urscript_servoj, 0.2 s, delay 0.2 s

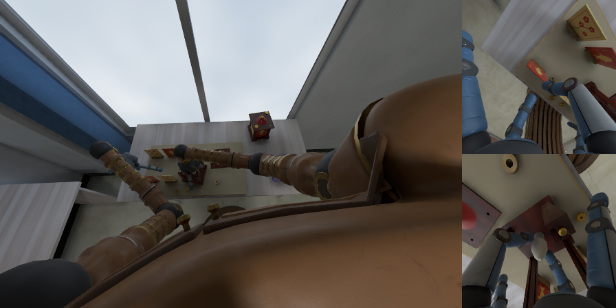R joints 11 26 -73 75 24 -83 -15, 528 97 838, 1 0 -100, 30 95 1, 39, tips 0 -29 178, 131 0 170, 0 29 178, -127 0 171. L joints -33 16 61 99 -14 -106 131, 577 397 970, 0 0 -100, 95 -31 0, 24, tips 0 22 179, 145 0 158, 0 -21 179, -145 0 158. Torso joints 623. Camera 95 -20 1846, 41 -15 -90, -35 -94 0
servoj([0.1848, 0.4517, -1.2713, 1.3130, 0.4261, -1.4557, -0.2610]) # right
rq_move(205) # right
set_thumb([0.000, -0.029, 0.178]) # right
set_index([0.131, 0.000, 0.170]) # right
set_middle([0.000, 0.029, 0.178]) # right
set_ring([-0.127, 0.000, 0.171]) # right
servoj([-0.5760, 0.2749, 1.0609, 1.7329, -0.2494, -1.8571, 2.2874]) # left
rq_move(224) # left
set_thumb([0.000, 0.022, 0.179]) # left
set_index([0.145, 0.000, 0.158]) # left
set_middle([0.000, -0.021, 0.179]) # left
set_ring([-0.145, 0.000, 0.158]) # left
set_torso([0.623])

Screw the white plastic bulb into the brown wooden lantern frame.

servoj([0.1910, 0.4633, -1.2930, 1.3126, 0.4416, -1.4516, -0.3542]) # right
rq_move(202) # right
set_thumb([0.000, -0.030, 0.179]) # right
set_index([0.146, 0.000, 0.157]) # right
set_middle([0.000, 0.031, 0.179]) # right
set_ring([-0.145, 0.000, 0.158]) # right
servoj([-0.5764, 0.2743, 1.0611, 1.7339, -0.2490, -1.8575, 2.2877]) # left
rq_move(225) # left
set_index([0.146, 0.000, 0.158]) # left
set_ring([-0.146, 0.000, 0.158]) # left
